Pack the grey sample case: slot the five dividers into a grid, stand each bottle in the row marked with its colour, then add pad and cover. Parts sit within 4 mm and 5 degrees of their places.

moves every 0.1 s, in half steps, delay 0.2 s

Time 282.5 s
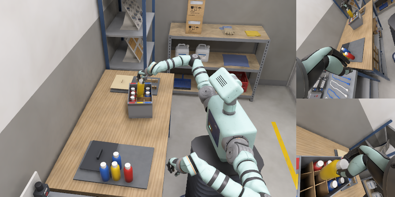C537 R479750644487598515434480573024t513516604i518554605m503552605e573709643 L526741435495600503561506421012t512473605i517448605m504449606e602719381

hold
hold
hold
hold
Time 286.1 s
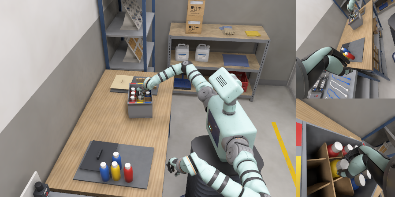C537 R476793648499600502434498575024t512516604i518554605m504552606e561721643 L526741435495600503561506421012t512473605i517448605m504449606e602719381

hold
R502496499t502513498i499492497m500495498
Rt500505499i500497499m500498499
Rt499500500i500501500m500501500
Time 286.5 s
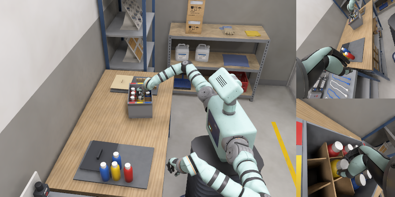C537 R476793648499600502434498575025t512516604i518554605m504552606e561721643 L526741435495600503561506421012t512473605i517448605m504449606e602719381

Rt499499500i500501500m500502500
Rt500498500i500502500m500502500
Rt500498500i500502500m500502500
Rt500497500i500503500m500503500
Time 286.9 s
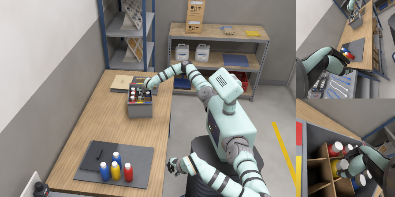C537 R476793648499600502434498575029t512514604i518556605m504555606e561721643 L526741435495600504561506421012t512473605i517448605m504449606e602719381

Rt500498500
Rt500501500i500503500m500503500
Rt501504500i500503500m500506499
hold
Rm500503500
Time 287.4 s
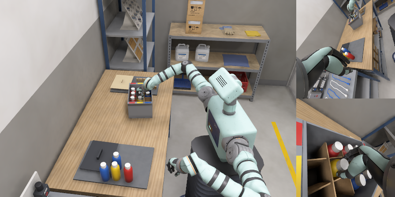C537 R476793648499600502434498575034t512514604i518561605m504561605e561721643 L526741434495600504561506421012t512473605i517448605m504449606e602719381

Ri500501500
Rt500501500
hold
R502494499
R502478499
R502460499
R504440499
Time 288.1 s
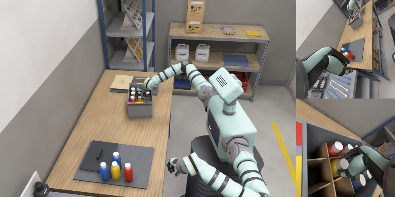C537 R476792648499600502434498575034t512515604i518562605m504562606e561720643 L526741435495600504561506421012t512473605i517448605m504449606e602719381

R503424497500498500500t500498500i500503500m500503500
R498420480498494501500t500495500i500506500m500505500
R493430456499490498500
R486458427499484498500
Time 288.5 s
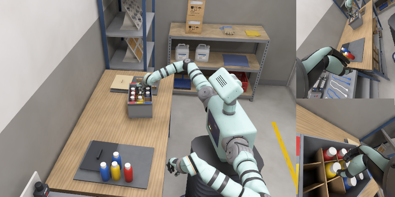C537 R476779648498600502433497574036t512515604i518563605m504564606e564716643 L526741435495600503561506421012t512473605i517448605m504449606e602719381

R481484405500480500500
R478496394500476500500
R479498391500476500500
R482498393498476501500
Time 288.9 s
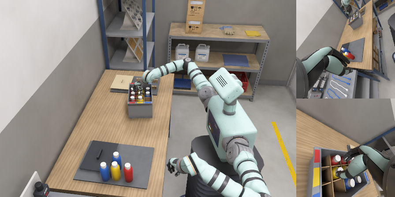C537 R472772627499600502422498563044t512511604i518568605m504567606e559717641 L526741434495600503561506421012t512473605i517448605m504449606e602719381

R482498395497476499500
R480496395499476498500e448512474
R480496395500476500500e444510467
R480498393498476501500
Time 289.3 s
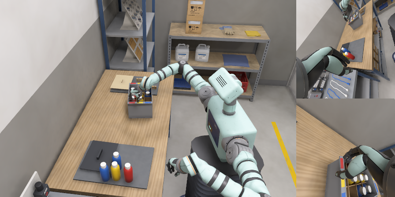C537 R467772604499600502412499548044t512511604i518568605m504567606e548720636 L526741434495600503561506421012t512473605i517448605m504449606e602719381

R480498393498476501500
R480496395498476501500
R480496395500476500500
R480498395500474500500
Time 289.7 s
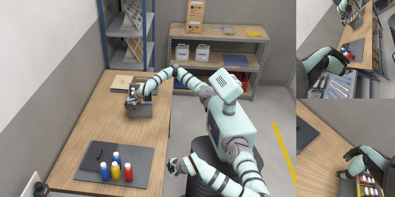C537 R462772580499600501405499531044t512511604i518568605m504567606e536724628 L525741434495600503561506421012t512473605i517448605m504449606e602719381

R480498395498474501500
R480498395498476501500
R480496395498476501500
R480496395498476501500
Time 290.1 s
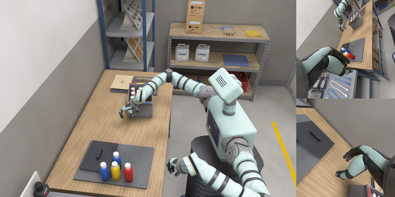C537 R457772557500600501401500513044t512511604i518568605m504567606e524727615 L526741434495600503561506421012t512473605i517448605m504449606e602719381

R480498395498476501500
R480498395501476502500
R481496397501476502500
R480496395498476501500
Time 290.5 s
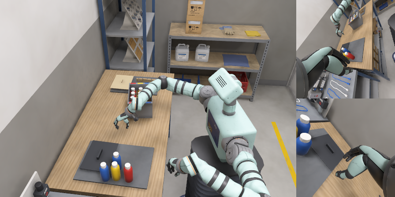C537 R452772536501600501400501497044t512511604i518568605m504567606e515730598 L526741434495600503561506421012t512473605i517448605m504449606e602719381

R481502399498476501500
R482518407499478503500
R484536421499482503500
R492544452497488503500e497524451
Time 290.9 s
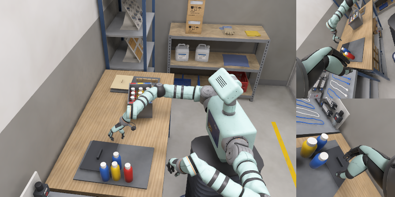C537 R447774511501600501403501477044t512511604i518568605m504567606e511733578 L526741434495600504561506421012t512473605i517448605m504449606e602719381

R497542482
R500524500498498501500
R502506506
hold
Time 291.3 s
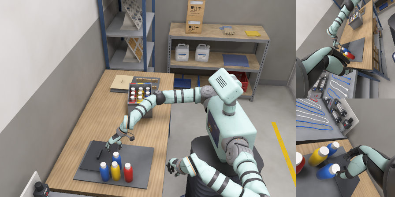C537 R446782504500600500404501471044t512511604i518568605m504567606e511737572 L526741434495600504561506421012t512473605i517448605m504449606e602719381

hold
hold
hold
R502498506
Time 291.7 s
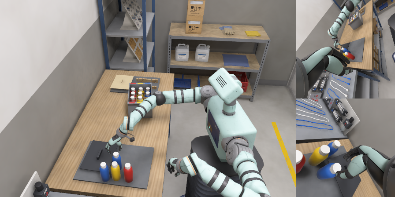C537 R446782504500600500404500471044t512511604i518568605m504567606e511737572 L526741434495600504561506421012t512473605i517448605m504449606e602719381

hold
R502496506
hold
hold
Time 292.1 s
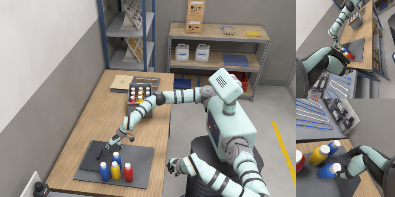C537 R445783504500600500404500471044t512511604i518568605m504567606e511737573 L526741434495600504561506421012t512473605i517448605m504449606e602719381

hold
R503510501
R503522503
R503528503
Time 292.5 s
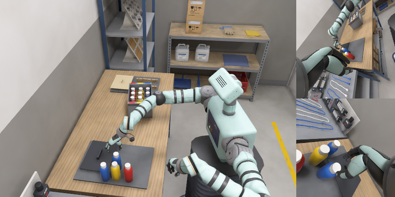C537 R445784504500600500404500471044t512511604i518568605m504567606e511738572 L526741434495600504561506421012t512473605i517448605m504449606e602719381

R503530503
R503528501
R503524501
R503512503
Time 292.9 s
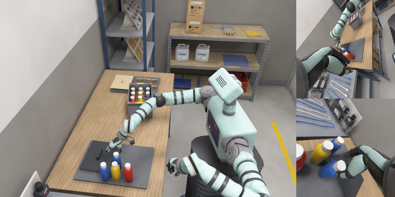C537 R446791504500600500404500471044t512511604i518568605m504567606e511742572 L526741434495600504561506421012t512473605i517448605m504449606e602719381

hold
hold
Rt500504500i499497500m500497499
Rt500506500i499495500m500494499
Ri500495500m500495500
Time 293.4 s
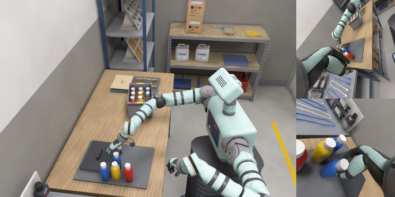C537 R446792504500600500404500471041t512512604i518566605m504566605e512743572 L526741434495600504561506421012t512473605i517448605m504449606e602719381

R503498501t500505500i500495500m500496500
Rt500504500i500495500m500496500
Rt500499500i500495500m500495500
Ri500495500m500495500
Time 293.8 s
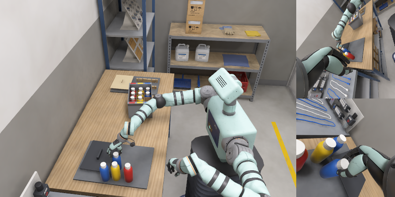C537 R446792504500600500404500471030t512517605i518560605m504560605e512743572 L526741434495600504561506421012t512473605i517448605m504449606e602719381

Ri500495500m500495500
Ri500495500m500495500
Ri500500499m500495500
Ri500501500m500495500
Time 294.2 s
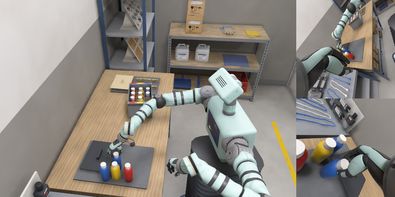C537 R446792504500600500404500471028t512514605i518555606m504554605e512743572 L525741434495600504561506421012t512473605i517448605m504449606e602719381

Rt501508499i500496499m500500499
Rt501514498i500492499m500499499
Rt501510499i500494499
Rt501509498i500493498m500497498
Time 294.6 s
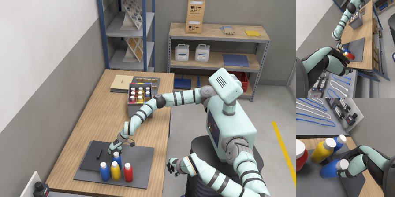C537 R446792504500600500404500471026t512516604i518555605m504554605e512743572 L526741434495600504561506421012t512473605i517448605m504449606e602719381

Rt501511498i499492498m500496498
Rt501512498
Ri499492498
hold
R501494504t501513498i500491498m500496499
R501478504i500491497
R503458503t501513497
R503434501t501515496i499489496m501495498
R503414501t501517496
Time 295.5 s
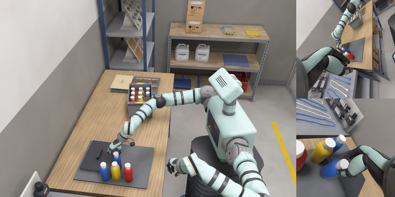C537 R445789504500600500404500471025t512517605i518555605m503554605e511741573 L525741434495600504561506421012t512473605i517448605m504449606e602719381

R505396503
R504388507500502500500m500495498
R508390519500504500500e502440508
R512398538499508498500e506442525
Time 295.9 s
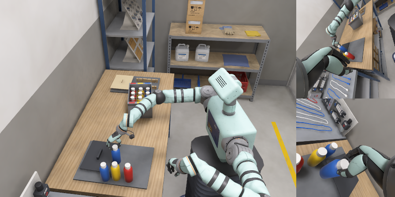C537 R446771505500600500404500471024t512517604i518555605m504554605e511731573 L525741434495600504561506421012t512473605i517448605m504449606e602719381

R518420566499514496500e509454550
R525448589499520496500
R530472604499522496500
R530490610500522494500
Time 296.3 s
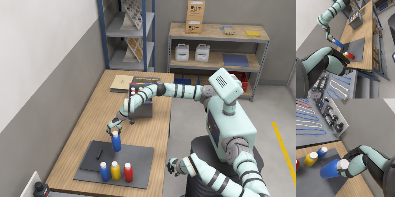C537 R449751517501600499402501481024t512517604i518555605m503554605e513720584 L526741434495600504561506421012t512473605i517448605m504449606e602719381

R530496610500524494500
R529498608500524494500
R532498610500524494500
R532498610500524494500
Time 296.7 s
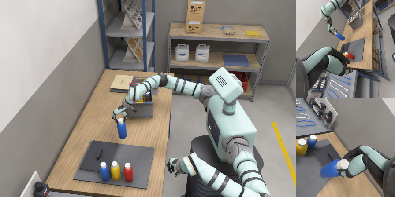C537 R455750538503600498400503496024t512517604i518555605m503554605e519718603 L525741434495600504561506421012t512473605i517448605m504449606e602719381

R532498610498524494500
R530498612498524494500
R530498610500524494500
R530498610500524494500
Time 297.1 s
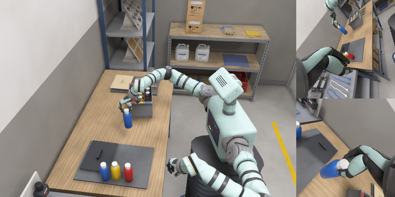C537 R462750564506600495402507516024t512517604i518555605m503553605e530716620 L526741434495600504561506421012t512473605i517448605m504449606e602719381

R532498610500524494500
R532498610500524494500
R531498608498524494500
R531496608499524496500
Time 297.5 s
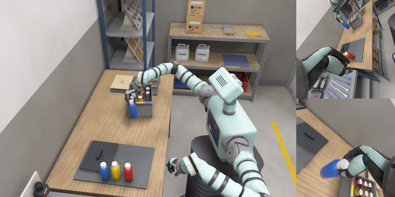C537 R469750588509599493406511533024t512517604i518555605m503553605e543714632 L525741434495600504561506421012t512473605i517448605m504449606e602719381

R531496608501524496500
R531496608500524494500
R530496606500524494500
R530496606501522496500
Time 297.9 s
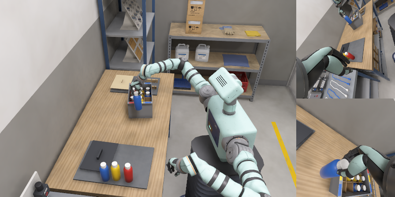C537 R474750608511599491413514548024t512517604i518555605m503553605e557712639 L526741435495600504561506421012t512473605i517448605m504449606e602719381

R530496606499522496500
R530496606499524496500
R530496604501524496500
R531496599501522496500
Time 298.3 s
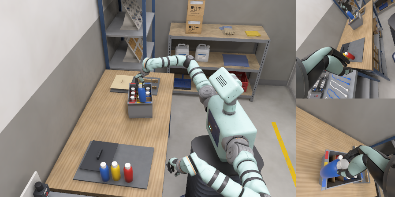C537 R481750632512598487423517562024t512517604i518555605m503553605e567710642 L526741435495600504561506421012t512473605i517448605m504449606e602719381

R524496578501518497500
R516494552501512497500
R510494524
hold
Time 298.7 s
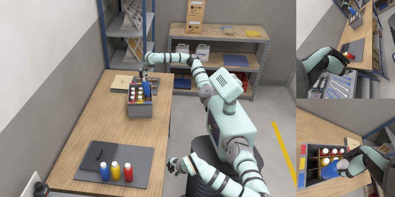C537 R486751651513598485434519572024t512517604i518555605m503553605e571709643 L526741435495600503561506421012t512473605i517448605m504449606e602719381

hold
hold
hold
hold
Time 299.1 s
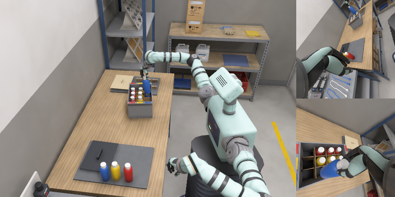C537 R486750653513598485435520573024t512517604i518555605m503553605e571709643 L526741435495600504561506421012t512473605i517448605m504449606e602719381

hold
R503496497
hold
R503494497
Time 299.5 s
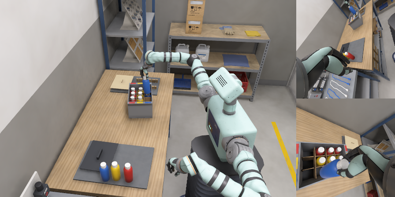C537 R486751653513598486435520573024t512517604i518555605m503553605e571709643 L526741435495600503561506421012t512473605i517448605m504449606e602719381

hold
hold
R501506496
R500518492
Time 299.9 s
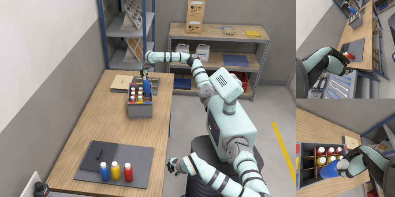C537 R486750652513598486435520573024t512517604i518555605m503553605e571709643 L526741435495600503561506421012t512473605i517448605m504449606e602719381

R500528494
R503532497
R510534497
R515532500
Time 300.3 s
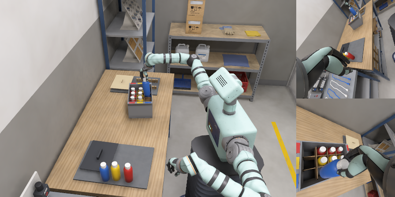C537 R486756651513598486435520573024t512517604i518555605m503553605e571710643 L526741435495600503561506421012t512473605i517448605m504449606e602719381

R515528500
R512522498
R508516500
R503508503
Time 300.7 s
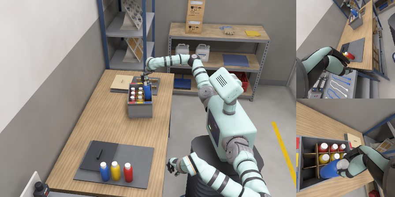C537 R488764651513598486435519573024t512517604i518555605m503553605e573710643 L526741435495600503561506421012t512473605i517448605m504449606e602719381

R502502508
R502500512
R503502510
R503508501501500502500
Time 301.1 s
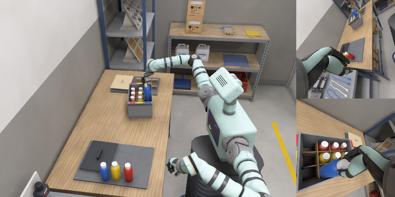C537 R488766653513598486435520573024t512517604i518555605m503553605e573710643 L526741435495600504561506421012t512473605i517448605m504449606e602719381

R507518489506500506500
R510528478514502510500
R513538475517500514500
R513548475515500514500
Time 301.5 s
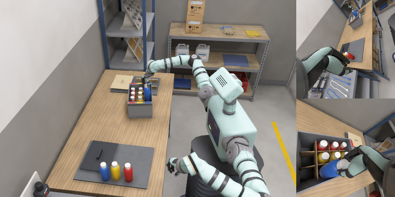C537 R489771652509599491435513575024t512517604i518555605m503553605e574710643 L526741435495600503561506421012t512473605i517448605m504449606e602719381

R512554484509500510500
R506558494504500505500
R503556497t503516496i499488496
R502548499
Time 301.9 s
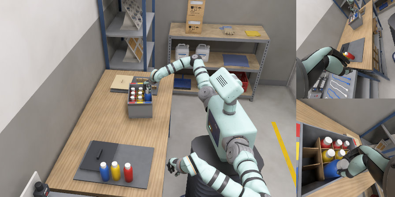C537 R491782648502600498434502575024t512517604i518555605m503553605e574711644 L526741434495600504561506421012t512473605i517448605m504449606e602719381

R502534499
R504520499
R504506499
hold
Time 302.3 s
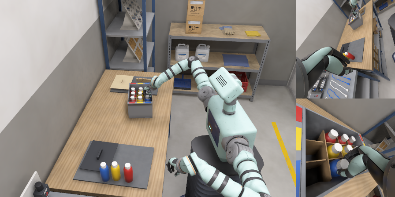C537 R491793648502600498434502575024t513517604i518555605m503553605e571714644 L525741435495600503561506421012t512473605i517448605m504449606e602719381

hold
Rt500516496
R502496499t500512498i499491498m500497499
Rt500504499i500497499m500499499
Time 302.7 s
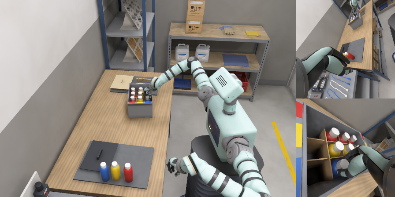C537 R491793648501600498434502575024t513517604i518554605m503553605e571714644 L526741435495600503561506421012t512473605i517448605m504449606e602719381

Rt501500500i500501500m500501500
Rt501499500i500501500m500501500
Rt501498500i500502500m500502500
Rt500498500i500502500m500503500
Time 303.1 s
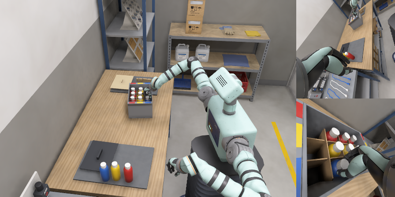C537 R491793648501600498434502575028t513515604i518556605m503554605e571714644 L526741435495600504561506421012t512473605i517448605m504449606e602719381

R502498499t500497500i500503500m500503500
hold
hold
Rt500501500i500502500m500502500
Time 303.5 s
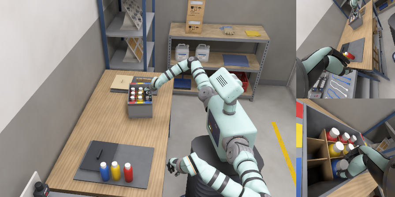C537 R491793648501600498434502575033t513512604i518559605m503557605e571714644 L526741434495600504561506421012t512473605i517448605m504449606e602719381

Rt500503500i500502500m500504500
Rt500504500i500502500
Rt500504500
hold
Rt499503500
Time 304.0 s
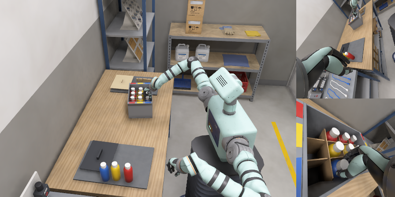C537 R491793648501600498434502575034t513515604i518562605m503562605e571714644 L526741434495600504561506421012t512473605i517448605m504449606e602719381

hold
R502488499
R502470499t500502500
R502448499
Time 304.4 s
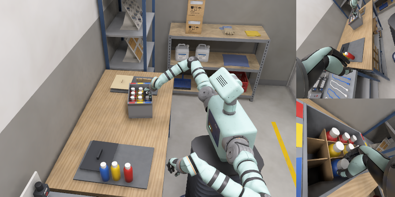C537 R491793648501600499434502575032t512516604i518562605m503562605e571714644 L526741434495600504561506421012t512473605i517448605m504449606e602719381

R502428499
R501420489500498500500t500495500i500505500m500505500
R498424465499496503500t500494500i500506500m500506500
R493444435497494503500t500494500
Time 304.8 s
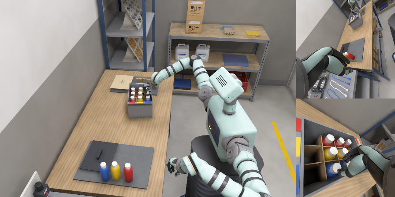C537 R490777646501600498433502574036t512515604i518564606m503564605e575710644 L526741435495600503561506421012t512473605i517448605m504449606e602719381

R487472410497490503500
R484492394495488504500
R485498390495488504500
R485496390494488506500
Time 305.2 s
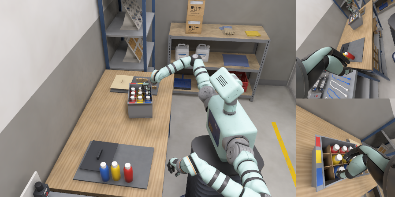C537 R488772629499600496429502570043t512511604i518567605m503568605e572710643 L526741434495600503561506421012t512473605i517448605m504449606e602719381

R487496391494488506500e448516489
R487498391493488504500e440514483
R485496390493488504500
R487498389495488506500
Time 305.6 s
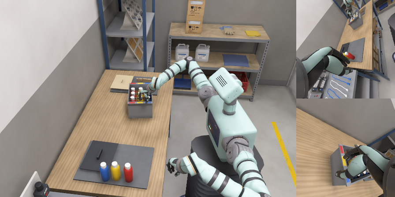C537 R483772602495599491422501562044t512511604i518567605m503568605e561714641 L526741434495600503561506421012t512473605i517448605m504449606e602719381

R487498389495488506500
R485498390493488504500
R485498391494486506500
R487498391494486506500
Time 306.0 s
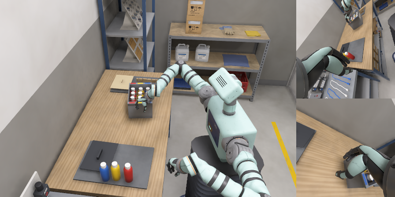C537 R479772577492599487417501555044t512511604i518567605m503568605e545719634 L526741434495600503561506421012t512473605i517448605m504449606e602719381

R487496389494488506500
R485496391494488506500
R485498391494488506500
R485498391494488506500
